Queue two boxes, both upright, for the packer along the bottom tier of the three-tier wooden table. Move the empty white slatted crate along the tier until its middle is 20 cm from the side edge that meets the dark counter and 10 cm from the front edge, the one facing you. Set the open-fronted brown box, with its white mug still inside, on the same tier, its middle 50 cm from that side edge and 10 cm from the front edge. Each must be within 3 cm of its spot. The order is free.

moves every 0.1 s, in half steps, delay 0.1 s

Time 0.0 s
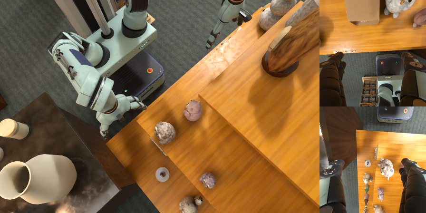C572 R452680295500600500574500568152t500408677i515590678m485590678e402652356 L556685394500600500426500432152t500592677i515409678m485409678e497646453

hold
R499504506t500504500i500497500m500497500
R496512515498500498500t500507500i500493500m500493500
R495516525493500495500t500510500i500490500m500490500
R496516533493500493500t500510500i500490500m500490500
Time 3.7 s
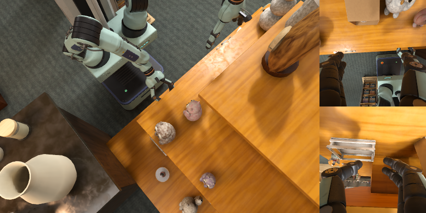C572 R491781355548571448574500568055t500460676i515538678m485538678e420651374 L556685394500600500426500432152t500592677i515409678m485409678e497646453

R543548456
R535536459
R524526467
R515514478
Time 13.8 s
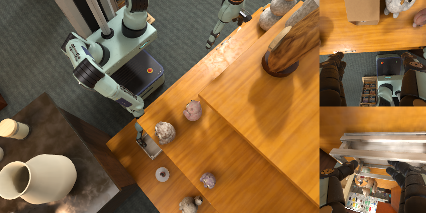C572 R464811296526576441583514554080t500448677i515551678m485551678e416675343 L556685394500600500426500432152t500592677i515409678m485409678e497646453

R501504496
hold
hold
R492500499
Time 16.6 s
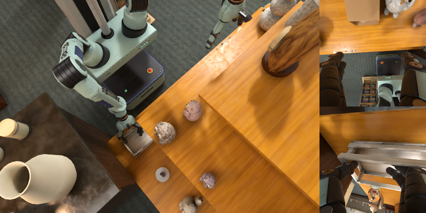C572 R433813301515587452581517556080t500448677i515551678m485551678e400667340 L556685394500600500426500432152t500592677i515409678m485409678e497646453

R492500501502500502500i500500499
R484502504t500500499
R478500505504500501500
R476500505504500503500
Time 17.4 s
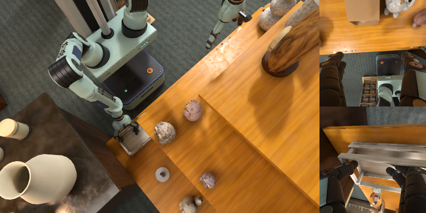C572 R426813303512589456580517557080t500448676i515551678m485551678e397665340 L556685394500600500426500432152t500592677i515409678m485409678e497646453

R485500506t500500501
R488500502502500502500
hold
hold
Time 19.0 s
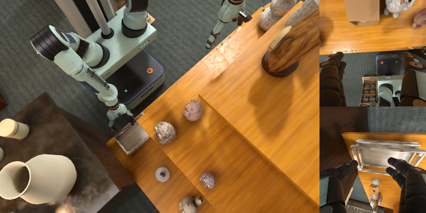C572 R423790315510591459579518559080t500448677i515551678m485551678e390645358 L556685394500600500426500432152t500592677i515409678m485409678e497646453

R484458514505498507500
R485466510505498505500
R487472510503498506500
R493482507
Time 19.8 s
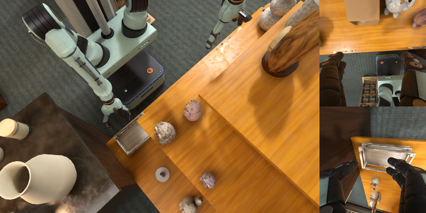C572 R419779318506592462577520561080t500448677i515551678m485551678e386636374 L556685394500600500426500432152t500592677i515409678m485409678e497646453

L498500502498506498500
L495502505498514498500
L493502509497520496500
L493506509495524495500
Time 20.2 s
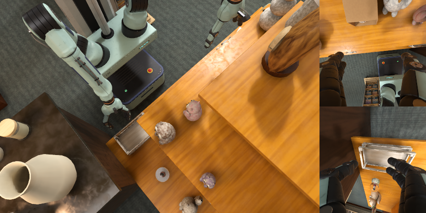C572 R419779318506592462577520561080t500448677i515551678m485551678e386636374 L555686395501600499422500437152t500592677i515409678m485409678e496645455

L493506511495530495500
L492508513495534493500
L492508513495536493500
L492506513495536493500
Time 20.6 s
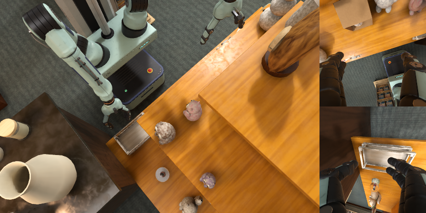C572 R419779318506592462577520561080t500448677i515551678m485551678e386636374 L554688397505600495410502457152t500592677i515409678m485409678e493640464

L495508511495536491500
L495510509495536491500
L497510510497536490500
L497510508497534490500
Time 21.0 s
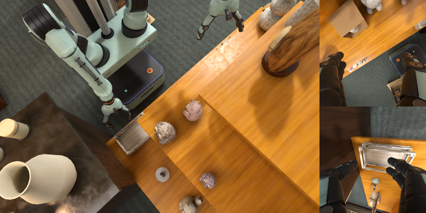C572 R419779318506592462577520561080t500448677i515551678m485551678e386636374 L553689399510599489402508483152t500592677i515409678m485409678e491637473

L499508506497534490500
L501508506497536490500
L501510506498536488500
L501510506498534488500
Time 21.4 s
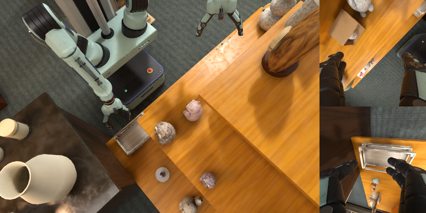C572 R419779318506592462577520561080t500448677i515551678m485551678e386636374 L553691400514598484402515510152t500592677i515409678m485409678e489635480

L503508506498534488500
L504510503498534488500
L504512501500534488500
L504510501500534486500
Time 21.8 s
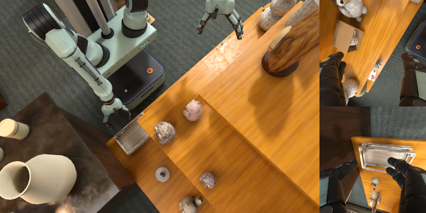C572 R419779318506592462577520561080t500448677i515551678m485551678e386636374 L554694401518596480409524534152t500592677i515409678m485409678e488634485

L504510501500534486500
L506510501500534486500
L508512499500534486500
L510514499500534486500
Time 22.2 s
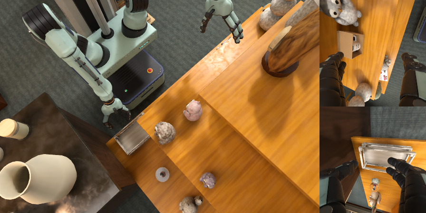C572 R419779318506592462577520561080t500448677i515551678m485551678e386636374 L555696401522594475424533556152t500592677i515409678m485409678e486633489

L508512501502534484500
L508512501502532484500
L510510497502532484500
L512512496504532483500
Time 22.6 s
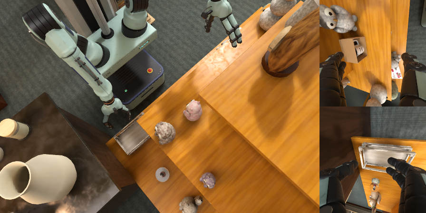C572 R419779318506592462577520561080t500448677i515551678m485551678e386636374 L557699401526592470445540573152t500592677i515409678m485409678e486633492

L512512496504532483500
L511510494502532482500
L511510494504532481500
L511512494504532481500
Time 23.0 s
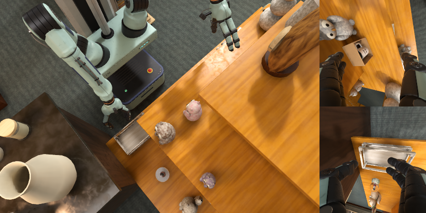C572 R419779318506592462577520561080t500448677i515551678m485551678e386636374 L560701400530589465470543585152t500592677i515409678m485409678e485633494

L511512494504532481500
L509510493506530481500
L509508491506530481500
L509510489505530479500
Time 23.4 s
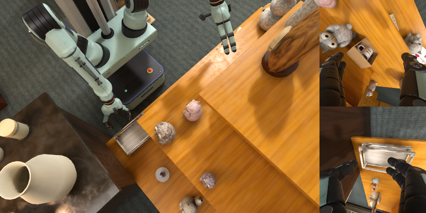C572 R419779318506592462577520561080t500448677i515551678m485551678e386636374 L562703398534586461497542591152t500592677i515409678m485409678e485633495

L513510488505530479500
L514508486505530479500
L516510486505530479500
L516510486505530479500
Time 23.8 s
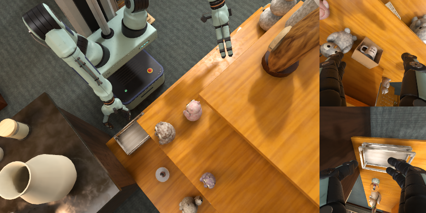C572 R419779318506592462577520561080t500448677i515551678m485551678e386636374 L565706395537582457525536590152t500592677i515409678m485409678e486633495

L516510486507528477500
L518510484507528477500
L518508484507528477500
L520510485507528477500
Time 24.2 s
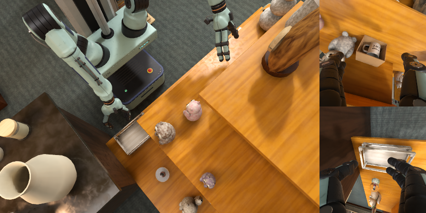C572 R419779318506592462577520561080t500448677i515551678m485551678e386636374 L569708391541578453549525583152t500592677i515409678m485409678e488634494

L520510481509526477500
L519508479507526477500
L520506481507524479500
L516506486506520481500
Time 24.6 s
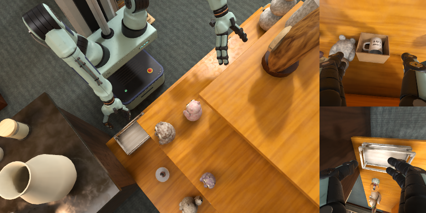C572 R419779318506592462577520561080t500448677i515551678m485551678e386636374 L574710387544574449568510573152t500592677i515409678m485409678e490635491

L510504487504516483500
L505502491504512487500
L503500496
hold
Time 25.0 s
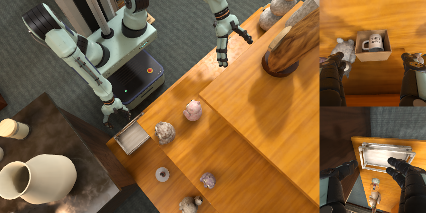C572 R419779318506592462577520561080t500448677i515551678m485551678e386636374 L576710385546571447576500565152t500592677i515409678m485409678e492636490

hold
hold
L503506496
L507512491
L513520488
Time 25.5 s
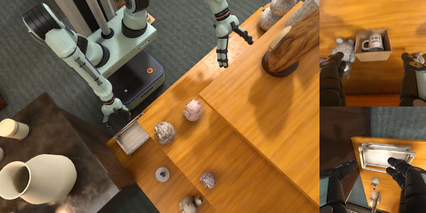C572 R419779318506592462577520561080t500448677i515551678m485551678e386636374 L576711384546571447576500565152t500592677i515409678m485409678e492636489

L518522485
L519526479
L519532475
L521534475
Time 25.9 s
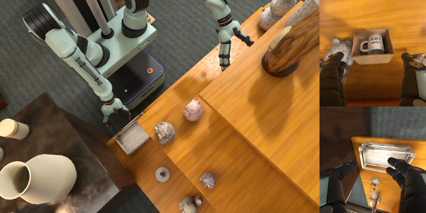C572 R419779318506592462577520561080t500448677i515551678m485551678e386636374 L580716380546571447576500565152t500592677i515409678m485409678e496638485

L523534477
L519530477
L515526478
L512518482
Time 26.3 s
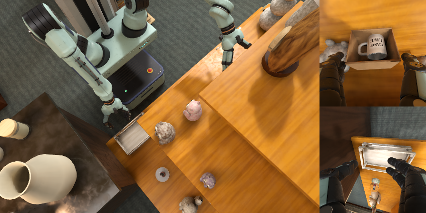C572 R419779318506592462577520561080t500448677i515551678m485551678e386636374 L584723375546571447576500565152t500592677i515409678m485409678e501641478

L509514489
hold
L500504498
hold
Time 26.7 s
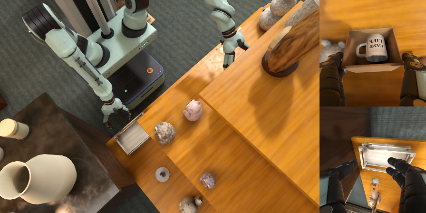C572 R419779318506592462577520561080t500448677i515551678m485551678e386636374 L586726373546571447576500565152t500593676i515409678m485409678e503643475

hold
Li500502500m500502500
Li500505500m500505500
Li500505500m500505500
Li500504500m500504500
Li500504500m500504500
Li500504500m500505500
Li500504500
Li500504500m500499500
Lt500498501i500499500m500501500
Lt500490504i500505502m500507502
Lt500481506i500512503m500514503
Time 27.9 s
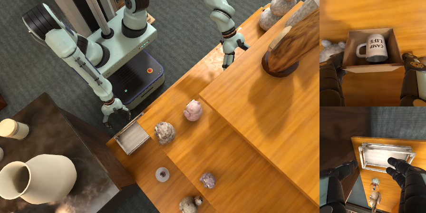C572 R419779318506592462577520561080t500448677i515551678m485551678e386636374 L586726373546571447576500565152t500593676i515419678m485418678e503643475

Lt500475507i500519503m500518503
Lt500479506i500519503m500519503
Lt500482504i500520503m500520503
Lt500485504i500520503m500520503
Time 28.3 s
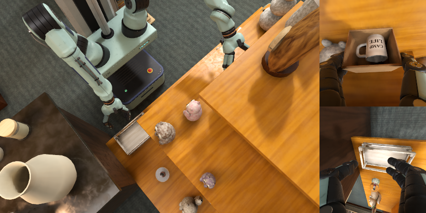C572 R419779318506592462577520561080t500448677i515551678m485551678e386636374 L586726373546571446576500565139t500583679i515421679m485421679e503643475

hold
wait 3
L502496500
L502492502
L500488502
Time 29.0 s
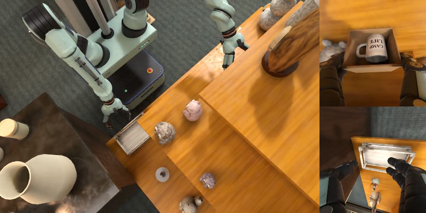C572 R419779318506592462577520561080t500448677i515551678m485551678e386636374 L586726373545571446576500565137t500582679i515422679m485422679e503643476

L497484504
L493480505
L491480509
L489484511
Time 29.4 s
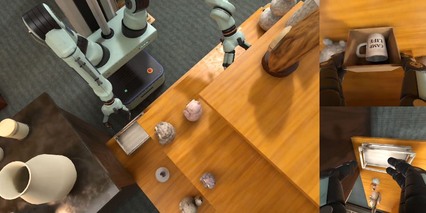C572 R419779318506592462577520561080t500448677i515551678m485551678e386636374 L585723374546571447576500565136t500582679i515423679m485423679e502642477

L489488510
L493492505t500488503i500520503m500519503
L494492503
L496496503
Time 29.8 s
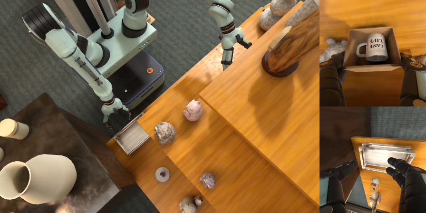C572 R419779318506592462577520561080t500448677i515551678m485551678e386636374 L583721376546571447576500565136t500582679i515423679m485423679e500641479

hold
hold
L491498507t500489503i500517502m500516502
L481496513t500491503i500515502m500514502
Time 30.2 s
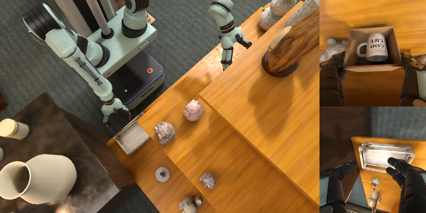C572 R419779318506592462577520561080t500448677i515551678m485551678e386636374 L583720376546571447576500565136t500582679i515424679m485424679e500641479

L468494520t500493502i500513502m500513502
L457494526t500494502i500512502m500511502
L444494532t500494502i500511502
L434496533t500495502m500509501
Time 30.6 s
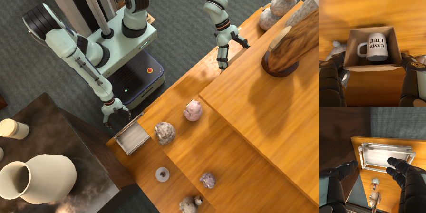C572 R419779318506592462577520561080t500448677i515551678m485551678e386636374 L577720380546571447576500565137t500584678i515424679m485425680e496638484

L427498528i500510502
L428498522m500508501
L427498516500500500500t500494502i500509501
L427498510500498500500t500494502
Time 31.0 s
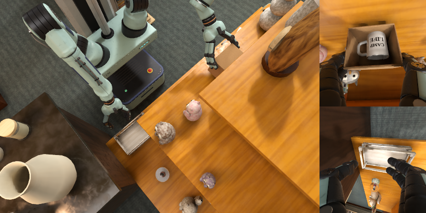C572 R419779318506592462577520561080t500448677i515551678m485551678e386636374 L562719386546571446576500565138t500585678i515424680m485425679e487633492

L426500504m500507501
L427502500498498500500
L427502496
L424500492
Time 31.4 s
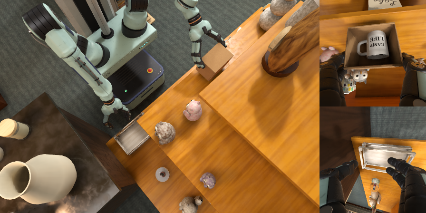C572 R419779318506592462577520561080t500448677i515551678m485551678e386636374 L546719387547570446575500566138t500585678i515424679m485425679e481631497

L432498487500500500500
L444498485
L458498489498498500500
L471498492
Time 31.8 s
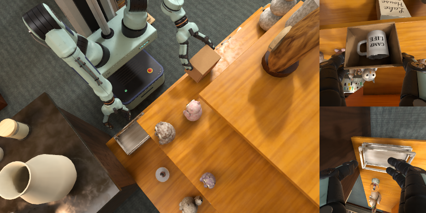C572 R419779318506592462577520561080t500448677i515551678m485551678e386636374 L532719385547570446575500566138t500585678i515424679m485425679e479631499

hold
L496498499
hold
hold
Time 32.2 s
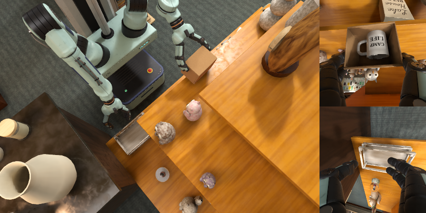C572 R419779318506592462577520561080t500448677i515551678m485551678e386636374 L528719384548569446574501567138t500585678i515424679m485425679e478631499

L490496499t500492503i500511503m500509502
L478494499500502498500t500486504i500516503m500514502
L463492497t500485504i500517502
L451494496500502498500t500482503i500520501m500518501
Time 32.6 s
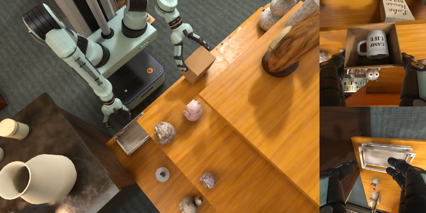C572 R419779318506592462577520561080t500448677i515551678m485551678e386636374 L526719383548569446575501566137t500585678i515425680m485425680e478631499

L437496494i500521502
L427496494500502498500
L425496494
L425498494
